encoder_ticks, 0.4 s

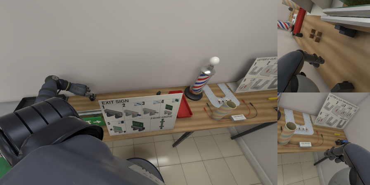R joints 3 94 7 124 77 -66 38, 459 -383 388, 0 0 -100, 100 0 0, 96, tips 15 -12 123, 21 106 124, 4 106 125, -13 107 122, -28 104 102. L joints -22 43 47 70 88 -88 -129, 293 620 90, 40 13 -91, -32 95 0, 96, tips 15 12 123, 23 -104 125, 6 -105 126, -10 -40 66, -21 -39 59. Torso joints 780. Base. Head 34 52. Camera 112 42 725, 51 34 -79, 56 -83 0
2083,3117,2126,3453,2926,1300,2477,96,15,-12,123,21,106,124,4,106,125,-13,107,122,-28,104,102,1800,2534,2581,2842,3053,1044,578,96,15,12,123,23,-104,125,6,-105,126,-10,-40,66,-21,-39,59,780,0,0,2048,2434,2639

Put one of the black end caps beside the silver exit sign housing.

2082,3118,2127,3453,2926,1301,2478,96,15,-12,123,21,106,124,4,106,125,-13,107,122,-28,104,102,1807,2534,2574,2829,3051,1048,569,73,15,-6,124,23,-88,125,6,-88,125,-10,-40,66,-21,-39,59,780,0,0,2048,2434,2639
